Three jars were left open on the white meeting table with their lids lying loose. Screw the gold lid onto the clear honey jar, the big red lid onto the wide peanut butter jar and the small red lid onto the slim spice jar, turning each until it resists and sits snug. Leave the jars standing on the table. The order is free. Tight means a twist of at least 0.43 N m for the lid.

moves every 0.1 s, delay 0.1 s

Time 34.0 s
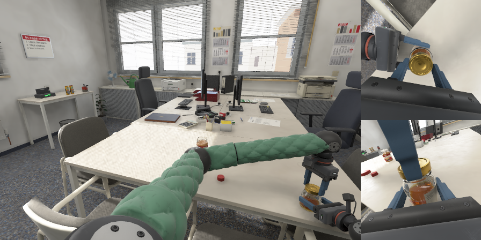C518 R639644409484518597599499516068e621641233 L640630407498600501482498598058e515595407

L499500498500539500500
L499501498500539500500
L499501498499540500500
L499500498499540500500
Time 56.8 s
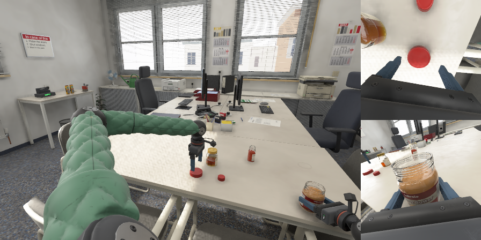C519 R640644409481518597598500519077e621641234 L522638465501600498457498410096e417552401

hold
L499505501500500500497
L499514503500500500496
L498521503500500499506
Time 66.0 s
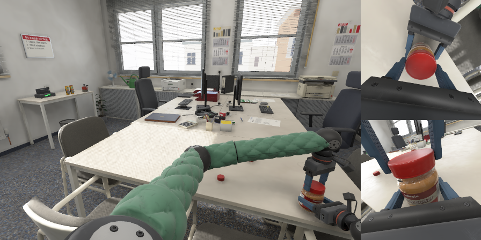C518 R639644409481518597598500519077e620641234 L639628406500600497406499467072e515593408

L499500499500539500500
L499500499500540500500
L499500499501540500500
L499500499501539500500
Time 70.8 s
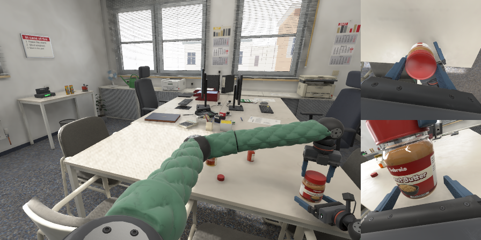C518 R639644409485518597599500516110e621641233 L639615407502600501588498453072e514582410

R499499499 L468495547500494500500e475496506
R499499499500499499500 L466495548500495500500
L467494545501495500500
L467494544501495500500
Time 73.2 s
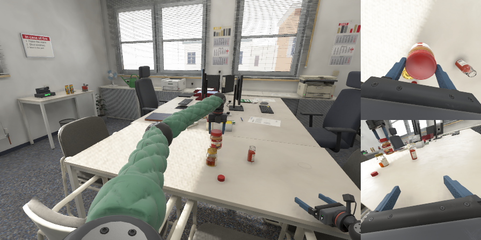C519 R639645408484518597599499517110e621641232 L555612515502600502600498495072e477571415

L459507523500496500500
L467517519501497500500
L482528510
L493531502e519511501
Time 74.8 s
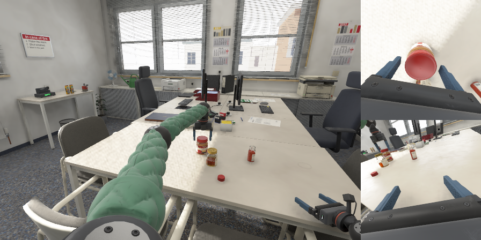C519 R640645409484518597599499517110e621641233 L538629527502600502600498501096e476575415

L499483496500476500500
L504476495500462500500
L510474493500451500496
L521481490500447500500e528496500
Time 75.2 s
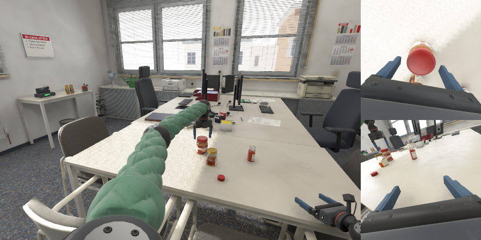C519 R640645409484518597599499517110e621641233 L538624527501600502595498531096e475573415

L528489488500446500492
L533495488500446500500
L534498487500446500497
L534500486500446500500
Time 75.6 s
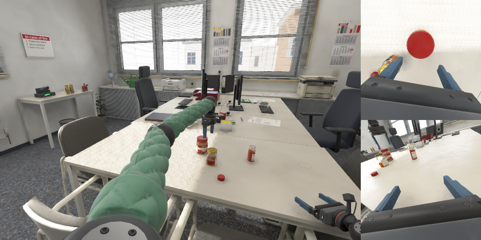C519 R640644409484518597599499517110e622641233 L549619524499600502549498587088e480572415

L533499486500448500500
L533498485500447500496e537503497
L533499485500447500500
L533498485500446500497
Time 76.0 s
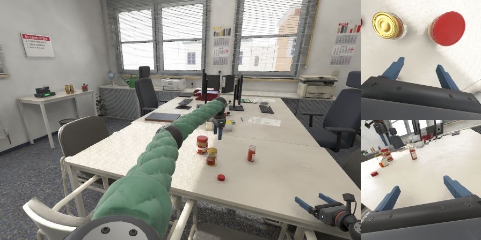C519 R639644409484518597599499517110e621641233 L562619519498600501476499597081e488574415

L534499485500447500500
L534500485500446500496
L534500485500446500500e541502492
L535500486500445500497
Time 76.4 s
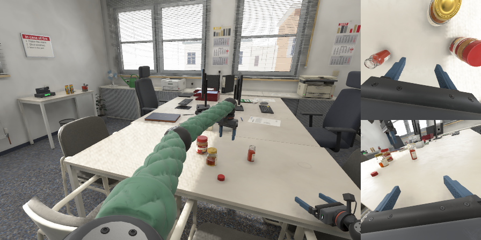C519 R639644409484518597599499517110e621641233 L576620514497600499415498553074e497576414

L537499485501444500500
L539499484501444500496
L538498484500444500500
L536497484500445500497e549495486
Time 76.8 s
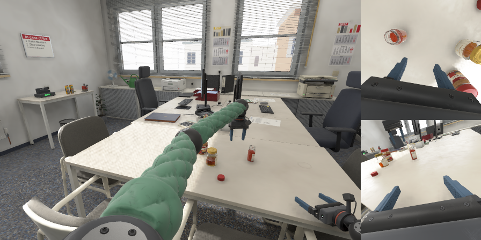C519 R639644409484518597599499517110e621641233 L591621509498600498403498477067e509576412

Re494500508 L533498483500444500500
L531498485501444500500
L527497487501453499500
L522500488500464500500
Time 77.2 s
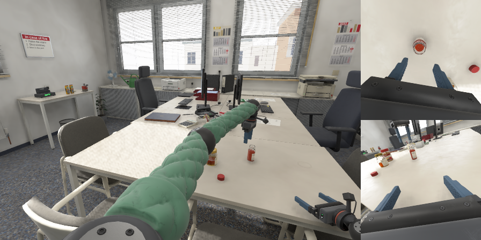C519 R639644409484518597599499517110e621640233 L603620503500600497439497421064e520574408

L513499492500478500500
L505498494500491500503
hold
hold
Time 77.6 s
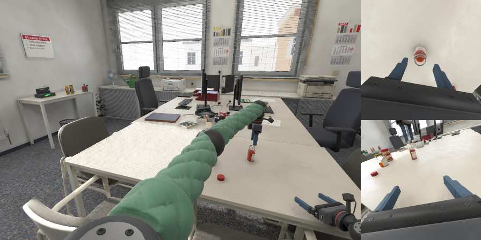C519 R639644409484518597599499517110e621641233 L612621500501600497480498402064e527574406

L499498497501500499495
L499498497
L498498497500500500500
hold
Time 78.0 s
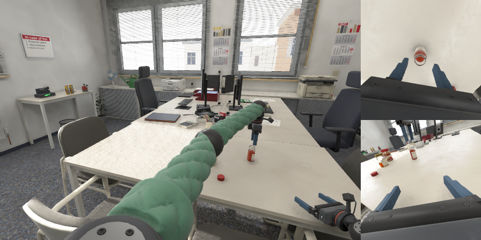C519 R639644409484518597599499517110e621641233 L612621500502600498480498402062e526575406

hold
L499498497
hold
L498499497500500500496
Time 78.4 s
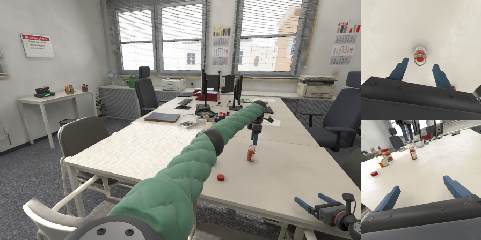C519 R639644409484518597599499517110e621641233 L612621500501600498480498402062e527575406

L496504498
L496510498501500499495
L496516498
L495519499
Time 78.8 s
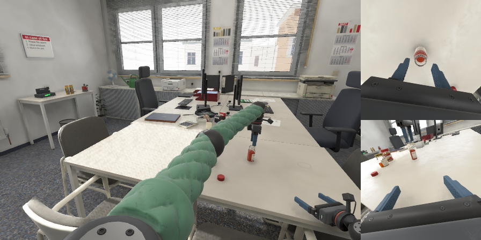C519 R639644409484518597599499517110e621641233 L611623501502600498480498402056e526576406

L497516498500500500500
L497512497
L498505496
hold
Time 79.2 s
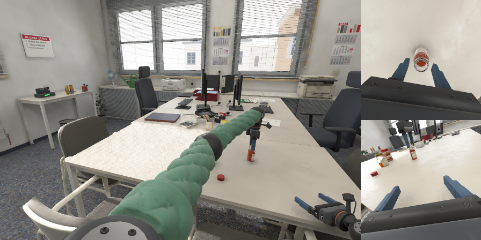C519 R639644409484518597599499517110e621641233 L610631501501600498480498402056e525580406

hold
L498498497500500500460
L498498497500500500460
L499498497500500500460
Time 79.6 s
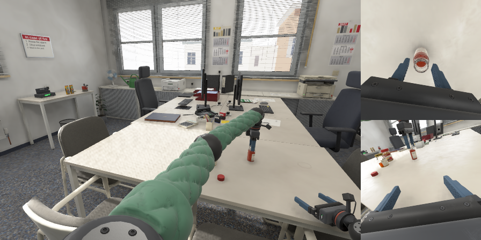C519 R639644409484518597599499517110e621641233 L610632501501600498480498402054e525580406

L499497497500500500490
L499495497500500500490
L499487497500500499490
L499477496
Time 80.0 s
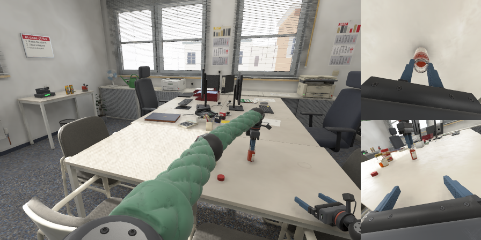C519 R639644409484518597599499517110e621641233 L610632501501600498480498402032e526580406

L499465497
L499461497
L500465497
L499476497
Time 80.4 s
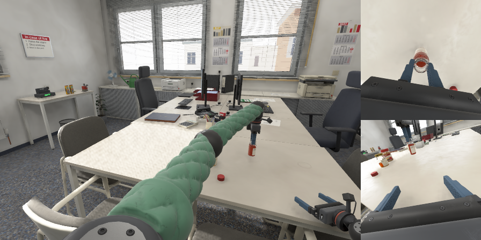C519 R639644409484518597599499517110e621641233 L611620501502600498480498402032e526575406

L499487497
hold
hold
hold
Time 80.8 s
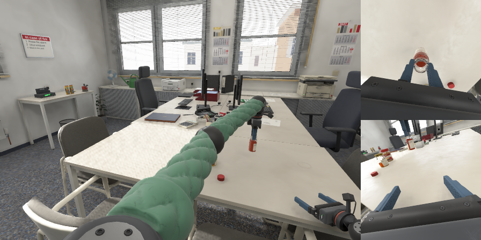C519 R639644409484518597599499517110e621641233 L611614501502600498480498402032e527572406

hold
hold
L499498496
hold
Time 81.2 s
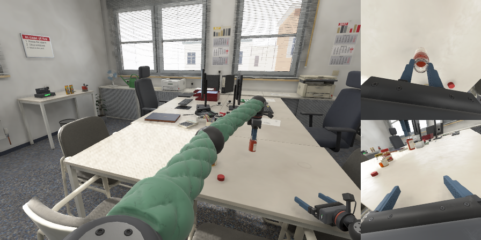C519 R639644409484518597599499517110e621641233 L611614501502600498480498402032e526572406

hold
hold
R499497498500500500463 L501497488
L504497477501501500500
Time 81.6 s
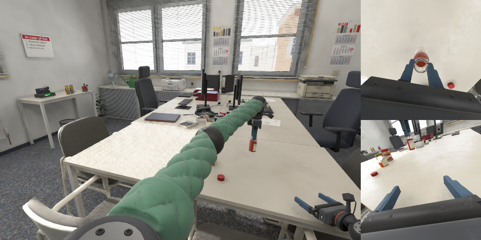C519 R639644409484518597599499517110e621641233 L611614501502600498480498402032e526572406

L507497464501503500500
L510497454500503500500e488516503
L515498449499504500500
L517499449499504500500
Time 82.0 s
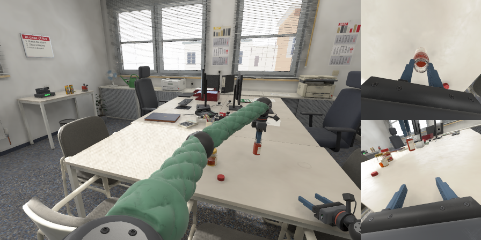C519 R639644409484518597599499517073e621641233 L614615488501600499477500403032e516579409

L516499447499504500500
R500498499 L514498447499503500500e499513498
L515496446499503500500
L516495445500504500500
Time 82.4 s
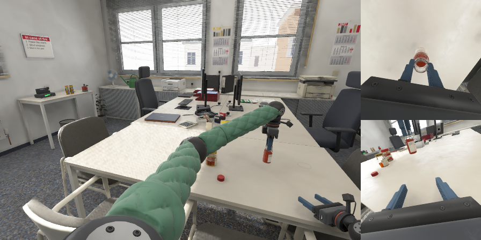C519 R639645409484518597599499517073e621641233 L620615468501600499472499404032e510585410

R499497498 L515495446500504500500
L514496445499504500500e507509496
L515497444499504500500
L517498444500504500500
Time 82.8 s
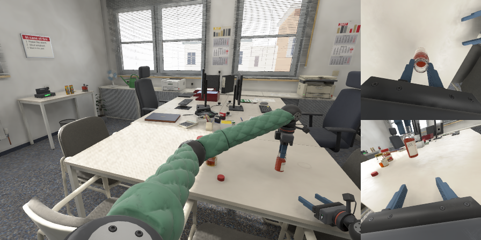C519 R639644409484518597599499517073e621641233 L627614446501600499467499406032e510589410

L518498445500504500500
L517498448499504500500e519509493
L515497449499504500500
L514498450500503500500
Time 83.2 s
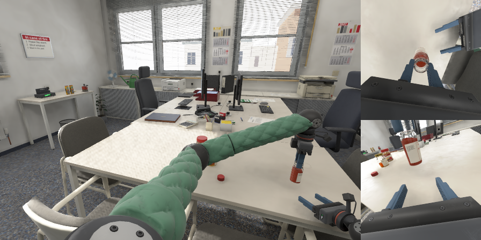C518 R639644409484518597599499517073e621641233 L634614425501600499461499408032e513592408

R499497499 L512507454500503500500
L508518465500502500500
L504528479e505515494
L501532491
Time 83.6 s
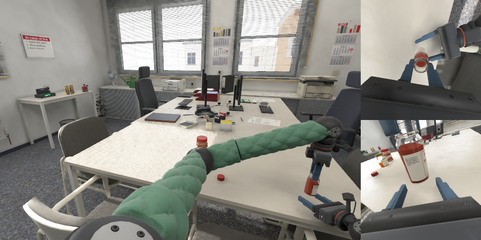C518 R639644409484518597599499517073e621641234 L639618408501600499458499409032e518596406

L498528498
L498521499
L499510499
L499504499
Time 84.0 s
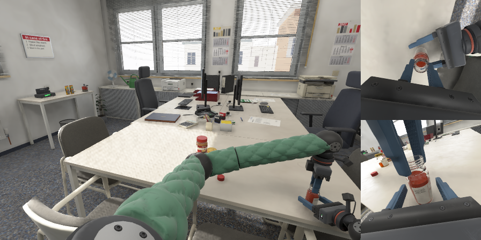C518 R639644409484518597599499517073e621641233 L639629405501600498458499409032e516601405

hold
R499498499500500500460 L499499499500501500530
R500498499500500500460
R500498498500500500460 L499499499500500500500
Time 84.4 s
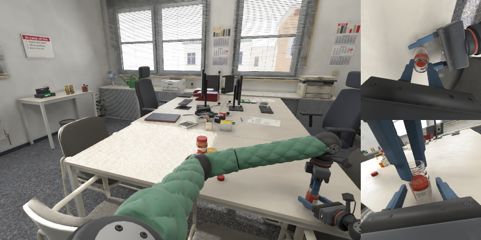C518 R639644409484518597599499517073e621641234 L639632406501600498457499410040e516601405

R499497498
hold
R499497499501500500460
R500498499500501500460
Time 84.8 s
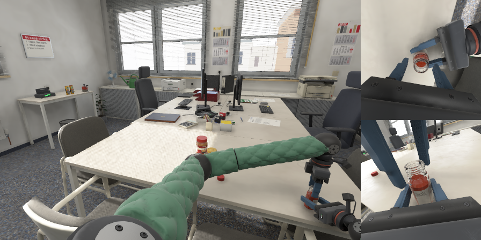C518 R639644409484518597599499517043e621641233 L639632406501600498457499410062e515601405

R499498499500501500490
R499498498500500500490 L500497499
R499498498500500500490 L500491498
L500483498
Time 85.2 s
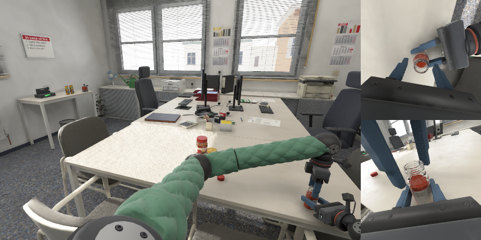C518 R639644409484518597599500516042e621641233 L639632406501600498457499410062e515601405

L501479498
L501481499
L501488499
hold
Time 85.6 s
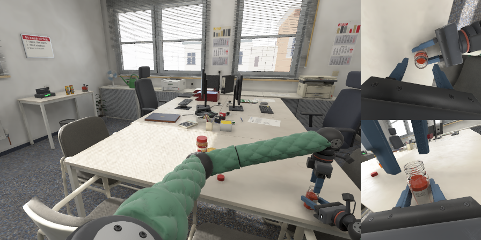C518 R639644409484518597599499516042e621641233 L639625405501600498457499410062e517599405

hold
hold
hold
L491497503e496498502
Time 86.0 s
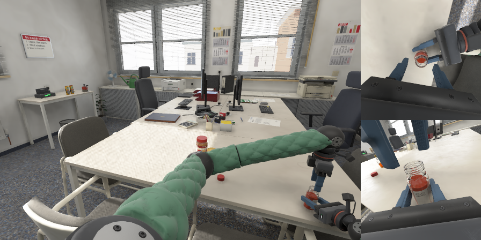C518 R639644409484518597599500516042e621641233 L639624405501600498457499410062e517599405

L480496509
L467494517
R499498499 L458495523
L452497526
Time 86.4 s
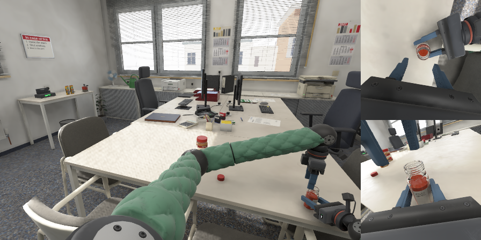C518 R639644409484518597599499516042e621641233 L632624409501600498457499410062e510597408

L452500527
L452502527e457493507
L452505527
R500498499 L452508527
